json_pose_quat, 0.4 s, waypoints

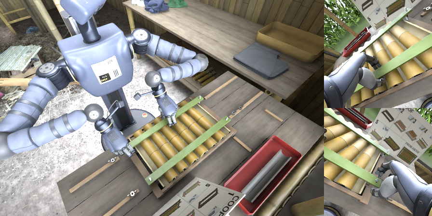R 452 -95 855, -1 12 -99, 100 9 0, 47, tips 15 15 124, 23 77 125, 7 77 125, -10 41 65, -21 39 59. L 434 134 852, 0 1 -100, -100 -8 0, 36, tips 15 -21 124, 24 -73 125, 6 -71 124, -10 -43 57, -22 -41 52. Base. Camera 840 -104 1552, -55 29 -79, 54 84 -7
{"right": {"position": [0.452, -0.095, 0.855], "rotation": [0.047, -0.673, -0.737, -0.041], "gripper": 0.047, "thumb": [0.015, 0.015, 0.124], "index": [0.023, 0.077, 0.125], "middle": [0.007, 0.077, 0.125], "ring": [-0.010, 0.041, 0.065], "little": [-0.021, 0.039, 0.059]}, "left": {"position": [0.434, 0.134, 0.852], "rotation": [0.003, -0.734, 0.679, 0.001], "gripper": 0.036, "thumb": [0.015, -0.021, 0.124], "index": [0.024, -0.073, 0.125], "middle": [0.006, -0.071, 0.124], "ring": [-0.010, -0.043, 0.057], "little": [-0.022, -0.041, 0.052]}, "base": [0.000, 0.000, 0.000]}

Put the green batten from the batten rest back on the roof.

{"right": {"position": [0.453, -0.095, 0.854], "ring": [-0.010, 0.040, 0.066]}, "left": {"position": [0.434, 0.135, 0.851], "rotation": [0.002, -0.735, 0.678, 0.002], "gripper": 0.050, "thumb": [0.015, -0.015, 0.124], "index": [0.024, -0.078, 0.125], "middle": [0.006, -0.084, 0.126], "ring": [-0.010, -0.042, 0.064], "little": [-0.022, -0.041, 0.056]}}
